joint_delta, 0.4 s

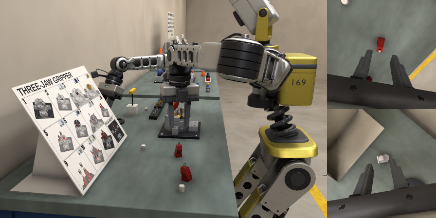R joints 87 5 -87 46 -88 63 -14, 638 20 928, 28 37 -88, 80 -60 0, 32. L joints 119 67 -111 133 -78 87 -9, 315 237 970, 0 0 -100, -95 -30 0, 36. Torso joints 377. Base. Camera 242 1135 1257, 13 -96 -26, -99 -13 0

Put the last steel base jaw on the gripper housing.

R485474499457500488479503
